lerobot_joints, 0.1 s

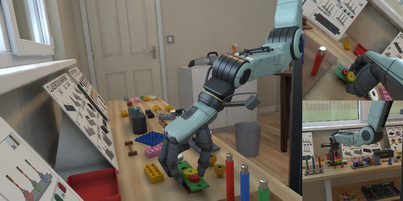R joints -15 14 76 -21 -57 35, 669 115 33, 2 -1 -100, 97 -24 2, 36, tips 19 27 148, 30 82 150, 8 83 150, -13 51 68. Torso joints 690. Base. Camera 955 542 325, -42 -88 -21, -89 45 -9
{"j1.pos": -15.4, "j2.pos": 14.1, "j3.pos": 75.5, "j4.pos": -21.3, "j5.pos": -56.9, "j6.pos": 35.4, "grip.pos": 31, "thumb_x.pos": 19.2, "thumb_y.pos": 27.4, "thumb_z.pos": 148.4, "index_x.pos": 30.4, "index_y.pos": 82.3, "index_z.pos": 149.7, "middle_x.pos": 8.2, "middle_y.pos": 82.7, "middle_z.pos": 150.1, "ring_x.pos": -13.3, "ring_y.pos": 51.4, "ring_z.pos": 67.8, "t1.pos": 689.6, "forward.pos": 0.0, "left.pos": 0.0, "turn_left.pos": 0.0}

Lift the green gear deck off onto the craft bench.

{"j1.pos": -15.4, "j2.pos": 14.2, "j3.pos": 75.1, "j4.pos": -21.4, "j5.pos": -56.5, "j6.pos": 35.6, "grip.pos": 18, "thumb_x.pos": 21.0, "thumb_y.pos": 34.5, "thumb_z.pos": 147.4, "index_x.pos": 29.6, "index_y.pos": 79.0, "index_z.pos": 149.2, "middle_x.pos": 7.4, "middle_y.pos": 78.9, "middle_z.pos": 149.1, "ring_x.pos": -13.3, "ring_y.pos": 50.6, "ring_z.pos": 68.2, "t1.pos": 689.6, "forward.pos": 0.0, "left.pos": 0.0, "turn_left.pos": 0.0}
